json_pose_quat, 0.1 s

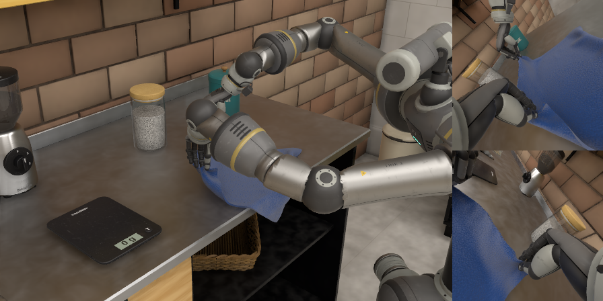R 735 -281 485, 2 0 -100, 100 -2 2, 0, tips 12 29 104, 18 39 105, 3 38 105, -10 38 102, -24 40 92. L 760 -74 473, -1 -2 -100, -5 100 -2, 0, tips 15 -30 104, 18 -42 105, 3 -37 105, -11 -39 102, -24 -40 92. Camera 794 1092 1093, -6 -89 -45, -100 7 1
{"right": {"position": [0.735, -0.281, 0.485], "rotation": [0.008, 0.714, 0.700, 0.008], "gripper": 0.000, "thumb": [0.012, 0.029, 0.104], "index": [0.018, 0.039, 0.105], "middle": [0.003, 0.038, 0.105], "ring": [-0.010, 0.038, 0.102], "little": [-0.024, 0.040, 0.092]}, "left": {"position": [0.760, -0.074, 0.473], "rotation": [0.003, 0.024, -1.000, 0.010], "gripper": 0.000, "thumb": [0.015, -0.030, 0.104], "index": [0.018, -0.042, 0.105], "middle": [0.003, -0.037, 0.105], "ring": [-0.011, -0.039, 0.102], "little": [-0.024, -0.040, 0.092]}}

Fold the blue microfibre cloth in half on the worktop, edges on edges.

{"right": {"position": [0.754, -0.283, 0.468], "rotation": [0.004, 0.714, 0.700, 0.003], "thumb": [0.017, 0.062, 0.086], "index": [0.014, 0.021, 0.094], "middle": [0.005, 0.029, 0.100], "little": [-0.023, 0.040, 0.092]}, "left": {"position": [0.779, -0.076, 0.449], "rotation": [0.000, 0.026, -1.000, 0.004], "thumb": [0.017, -0.064, 0.085], "index": [0.015, -0.021, 0.094], "middle": [0.004, -0.028, 0.099]}}
